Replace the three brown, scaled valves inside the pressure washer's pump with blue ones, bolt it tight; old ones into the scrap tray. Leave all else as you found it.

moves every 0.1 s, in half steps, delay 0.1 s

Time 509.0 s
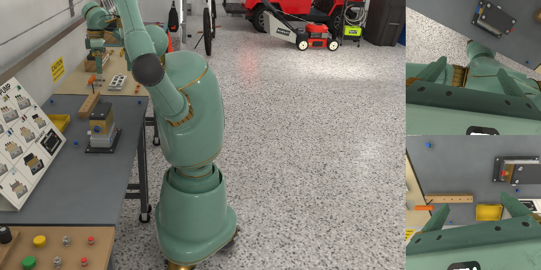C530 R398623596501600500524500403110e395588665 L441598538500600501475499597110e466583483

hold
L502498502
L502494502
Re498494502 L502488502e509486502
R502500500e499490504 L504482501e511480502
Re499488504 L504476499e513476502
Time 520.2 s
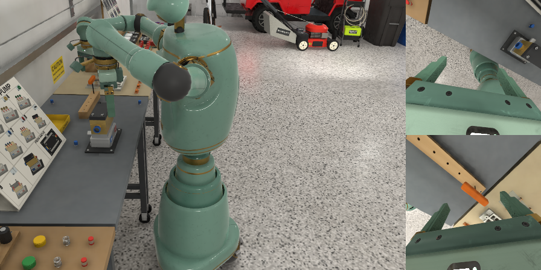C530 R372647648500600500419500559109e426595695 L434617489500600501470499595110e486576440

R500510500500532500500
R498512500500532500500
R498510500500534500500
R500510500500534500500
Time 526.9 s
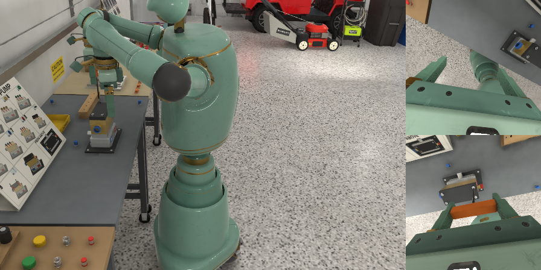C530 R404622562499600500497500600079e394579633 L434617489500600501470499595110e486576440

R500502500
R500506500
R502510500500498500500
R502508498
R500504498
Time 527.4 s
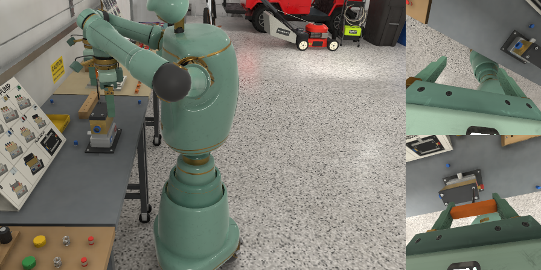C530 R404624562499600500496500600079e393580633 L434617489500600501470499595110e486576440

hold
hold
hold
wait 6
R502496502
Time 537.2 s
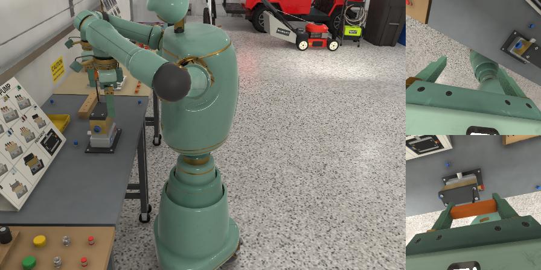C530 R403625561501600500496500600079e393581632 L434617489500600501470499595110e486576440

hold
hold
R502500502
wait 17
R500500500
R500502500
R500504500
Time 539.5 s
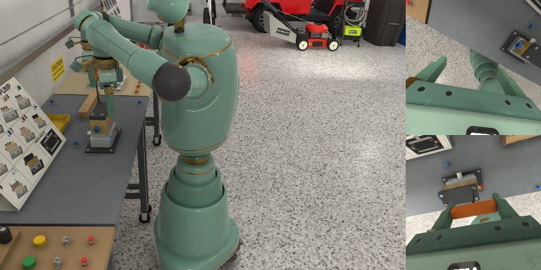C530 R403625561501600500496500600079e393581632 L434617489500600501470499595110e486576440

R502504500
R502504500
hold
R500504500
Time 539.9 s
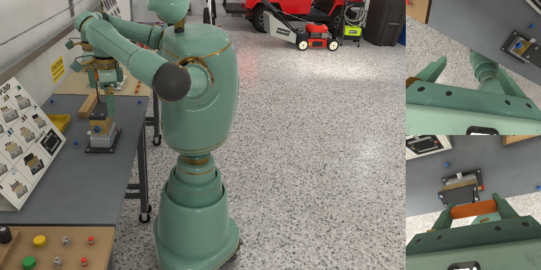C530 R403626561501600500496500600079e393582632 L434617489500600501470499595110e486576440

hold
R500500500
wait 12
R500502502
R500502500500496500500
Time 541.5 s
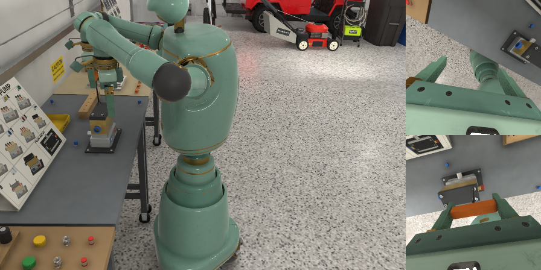C530 R403626561502600500496500600079e393582632 L434617489500600501470499595110e486576440

R500504500500490500500
R500502500500486500500
R500502500500484500500
R500502500500484500500
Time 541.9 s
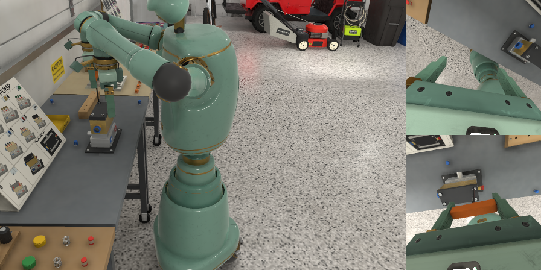C530 R403626561502600500488500599079e393581632 L434617489500600501470499595110e486576440

R500504500500484500500
R500502500500484500500
R500502500500482500500
R500502500500482500500
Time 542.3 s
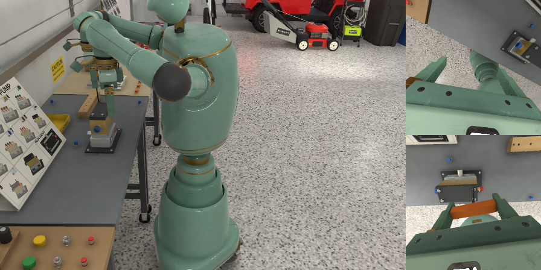C530 R403626561502600501477500597079e393581632 L434617489500600501470499595110e486576440

R502504500500484502500
R502502500500484502500
R500502500500484500500
R502504502500484500500
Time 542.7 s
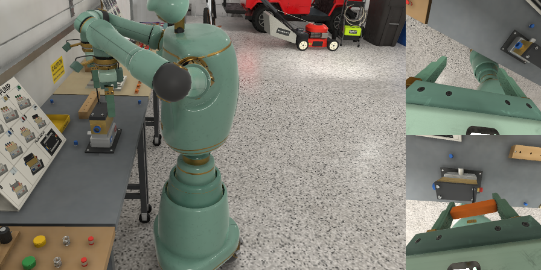C530 R403626561501600501465499594079e394580632 L434617489500600501470499595110e486576440

R500502502498484500500
R500502502500484500500
R500504502500484500500
R500504502500482500500
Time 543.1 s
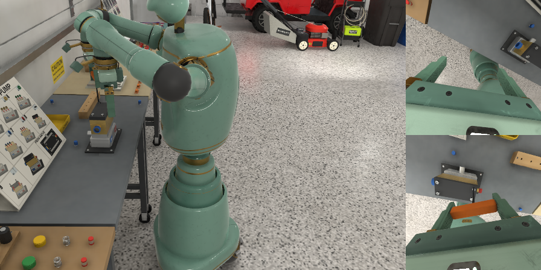C530 R403626561501600501454500589079e394579632 L434617489500600501470499595110e486576440

R500502502500482500500
R500502500502484500500
R500502500502484500500
R500504500500484500500
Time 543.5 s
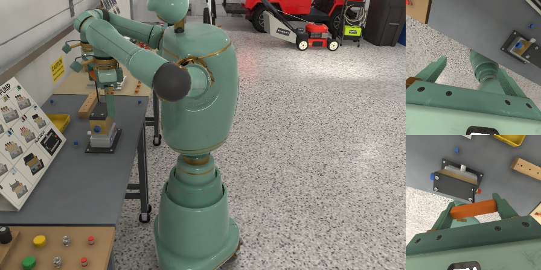C530 R403626561502600501443500582079e394578632 L434617489500600501470499595110e486576440

R500504500500484500500
R500502500500484500500
R500502500500484500500
R500504500500484500500
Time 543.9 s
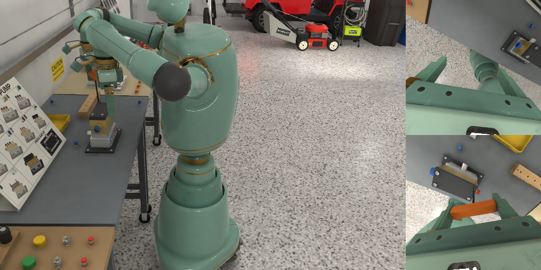C530 R403626561502600502434500575079e394578632 L434617489500600501470499595110e486576440

R502502502498484502500
R502502502498482502500
R500504502500482500500
R498502500502484498500
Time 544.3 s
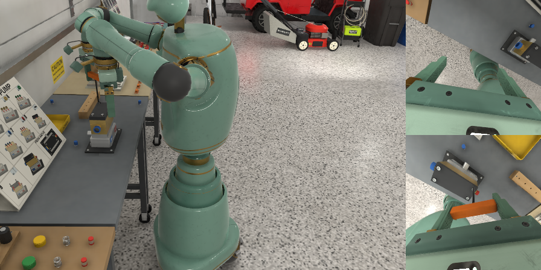C530 R403626561501600501425500566079e394577632 L434617489500600501470499595110e486576440

R500502502500484500500
R502502502500484502500
R500502502500484500500
R500504500502484500500
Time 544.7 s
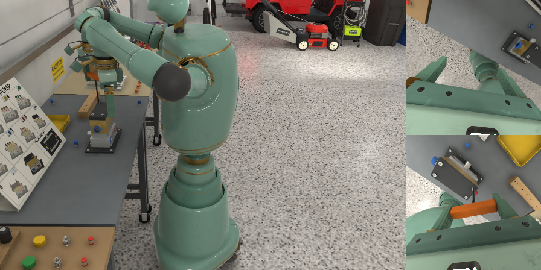C530 R403626561501600501417500556079e395576632 L434617489500600501470499595110e486576440

R500504502500484500500
R500502500500484500500
R500502500500484500500
R500504500500484500500
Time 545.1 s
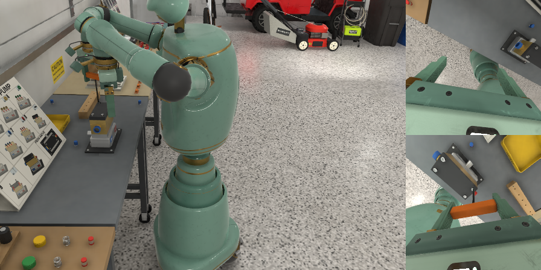C530 R403626561501600501411500546079e395576632 L434617489500600501470499595110e486576440

R500504500500482500500
R500502500500482500500
R500502500500484500500
R500502500500484500500
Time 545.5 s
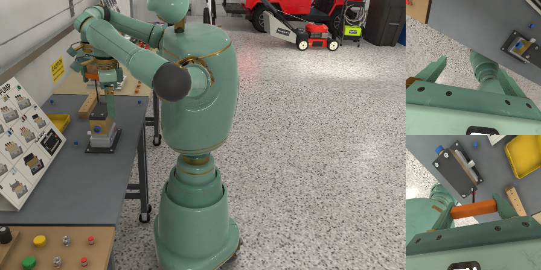C530 R403626561501600502406501534079e395575632 L434617489500600501470499595110e486576440

R502502500500484502500
R502502500500484502500
R500504500500484500500
R500502500500484500500
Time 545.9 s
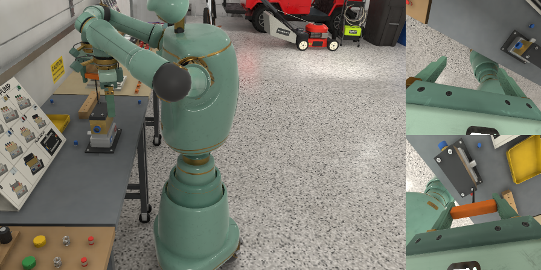C530 R403626561500600502403500523079e395574632 L434617489500600501470499595110e486576440

R500502500500484500500
R500504502500484500500
R500504502500484500500
R500502502500482500500
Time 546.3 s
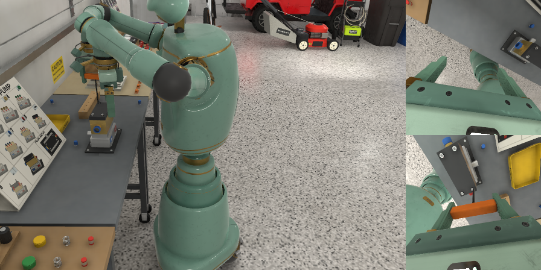C530 R403626561501600502401500511079e395574632 L434617489500600501470499595110e486576440

R500502502500482500500
R500504500500484500500
R500504500500484500500
R500502500500484500500
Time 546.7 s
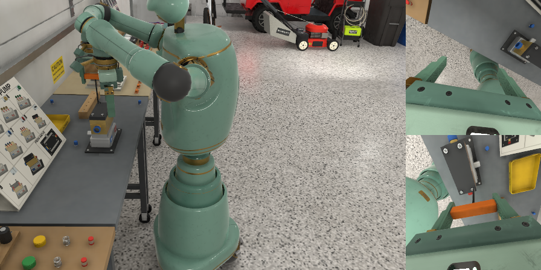C530 R403626561501600501400501499079e396574632 L434617489500600501470499595110e486576440

R500502500500484500500
R502502502500484502500
R502502502500484502500
R500502502500484500500
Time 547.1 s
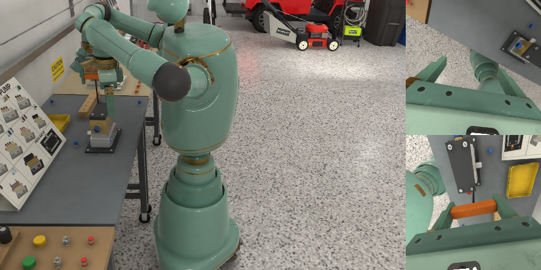C530 R403626561500600501401500487079e396573632 L434617489500600501470499595110e486576440

R500502502500484500500
R500504502500484500500
R500502500502484500500
R500502500502484500500
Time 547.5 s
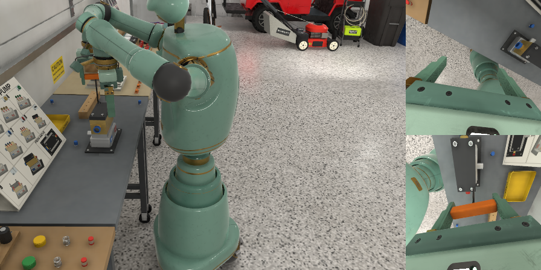C530 R403626562500600501403500475079e396573633 L434617489500600501470499595110e486576440

R500504500500484500500
R500504500500484500500
R500502500500484500500
R500502500500482500500
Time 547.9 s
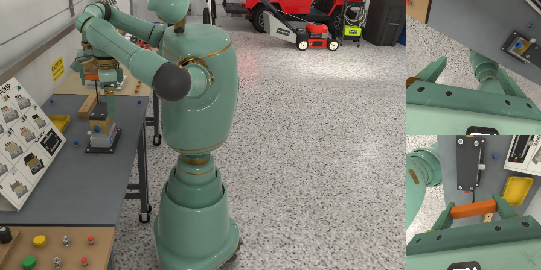C530 R403626561500600502407500463079e396572632 L434617489500600501470499595110e486576440

R500504500500482500500
R500504500500484500500
R500502500500484500500
R500502500500484500500
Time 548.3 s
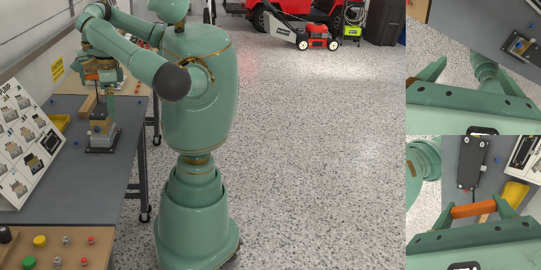C530 R403626561500600502412501452079e396572632 L435617489500600501470499595110e486576440

R500502500500484500500
R500502500500484500500
R500502500500484500500
R502502500500484502500
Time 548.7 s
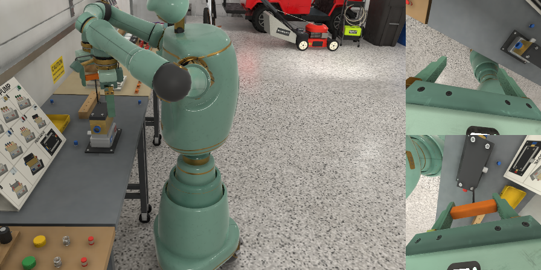C530 R403626561500600502419501442079e396571632 L434617489500600501470499595110e486576440

R502502500500484502500
R500502500500484500500
R498502500500484498500
R500504502498484500500
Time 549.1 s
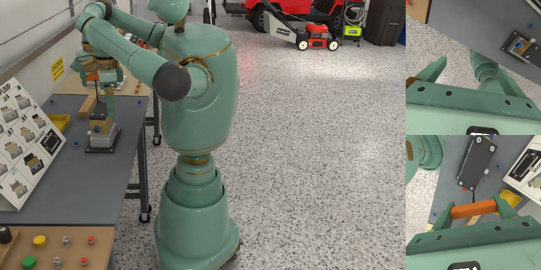C530 R403626561500600502426501432079e397571632 L434617489500600501470499595110e486576440

R502502502498484502500
R500502500500482500500
R500504500502482500500
R500504502500484500500
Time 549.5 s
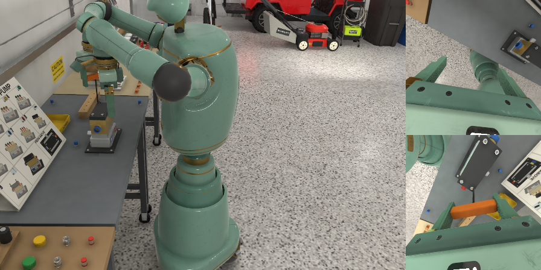C530 R403626561500600501436501423079e397570633 L434617489500600501470499595110e486576440

R500502500500484500500
R500502500500484500500
R500504500500484500500
R500504500500484500500
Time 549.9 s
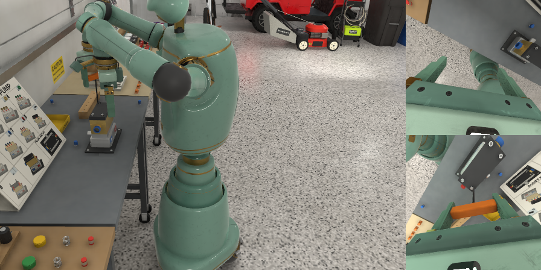C530 R403626561499600501445500416079e397570633 L434617489500600501470499595110e486576440

R500502500500484500500
R500502500500484500500
R500502500500484500500
R500502500500484500500
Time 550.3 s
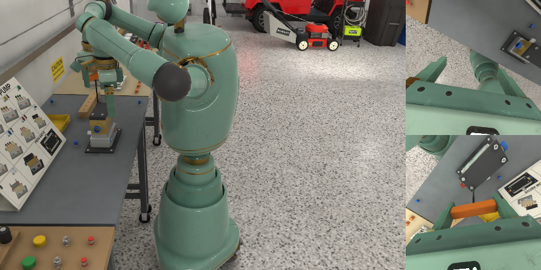C530 R403626561500600501456501410079e397570633 L434617489500600501470499595110e486576440

R500502500500484500500
R500502500500484500500
R502502500500484502500
R502502500500484502500
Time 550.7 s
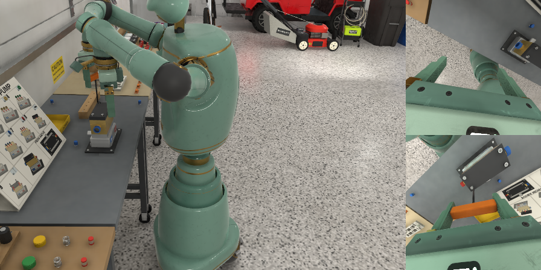C530 R403626561500600501467501406079e397569633 L434617489500600501470499595110e486576440

R500502500500482500500
R500502500500482500500
R500502502498484500500
R500502502498484500500
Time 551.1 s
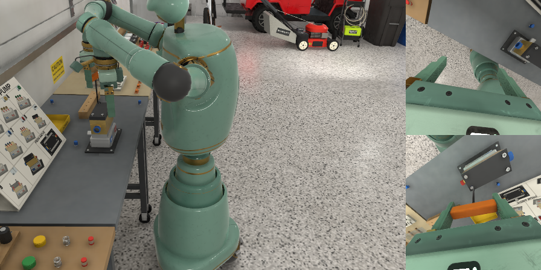C530 R403626561499600501479501402079e397569633 L434617489500600501470499595110e486576440

R500504500500484500500
R500502500502484500500
R500502500500484500500
R500502500500484500500
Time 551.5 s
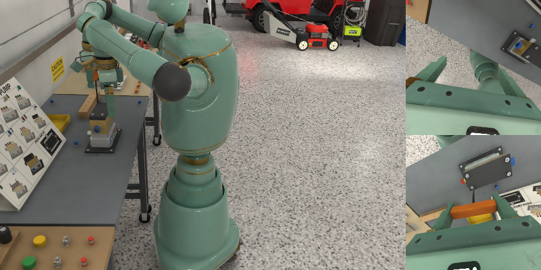C530 R403626561499600501491501400079e397569633 L434617489500600501470499595110e486576440

R500504500500484500500
R500502500500484500500
R500502500500484500500
R500504500500488500500
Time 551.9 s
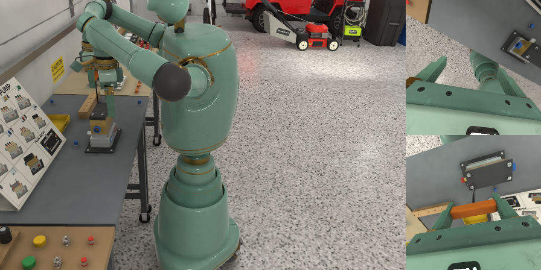C530 R403626561499600500503500400079e398569633 L434617489500600501470499595110e486576440

hold
hold
R500498500
R500496500
R500494500
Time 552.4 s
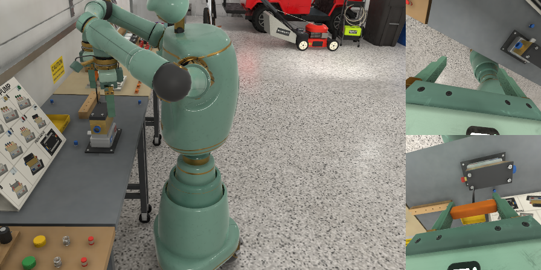C530 R403626561500600501507501400079e398568633 L434617489500600501470499595110e486576440

R502492500
R502492500
hold
hold
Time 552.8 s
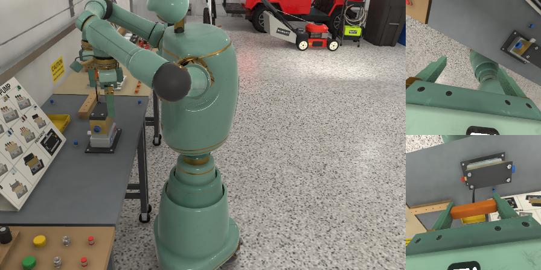C530 R403624561499600500507500400079e398568633 L434617489500600501470499595110e486576440

R500498500
R502498502498506502500
R503498504498536502500
R500498502500568500500
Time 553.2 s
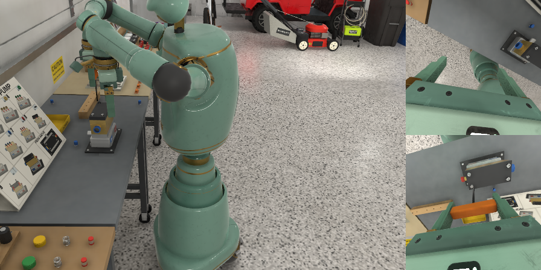C530 R403624561499600500501500400079e398568633 L434617489500600501470499595110e486576440

R500500500500582500500
R502500500500584500500
R502500502500586500500
R500498502500586500500
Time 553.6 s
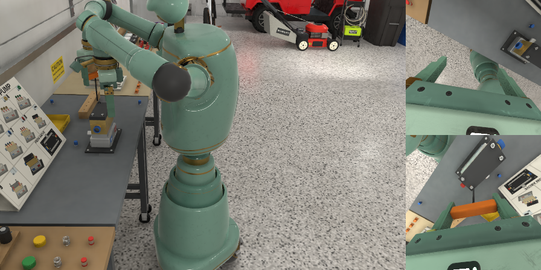C530 R403624561499600501443500418079e398569633 L434617489500600501470499595110e486576440

R500498502500584500500
R500500500500584500500
R500500500500586500500
R502500502500586500500
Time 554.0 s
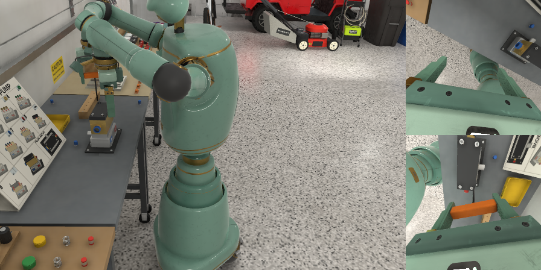C530 R403624561500600501405500470079e397570632 L434617489500600501470499595110e486576440

R502500502500584500500
R504498499500584502500
R502498500500586502500
R502500500500586500500
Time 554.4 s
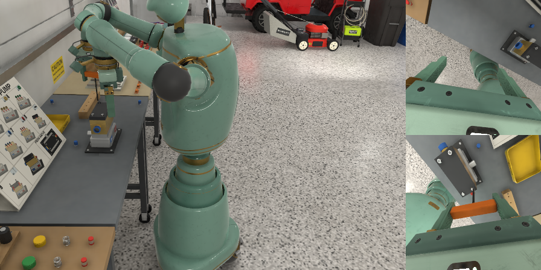C530 R403624561500600501406500534079e396572632 L434617489500600501470499595110e486576440

R502500500500584500500
R500498500500578500500e494518499
R500498500500548500500
R500500502500516500500
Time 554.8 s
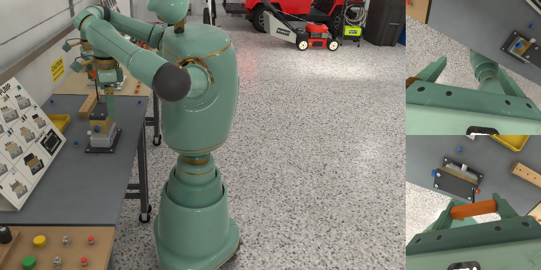C530 R403624561501600501441500581079e395575632 L434617489500600501470499595110e486576440

hold
R502498500500500500500
hold
R500500500
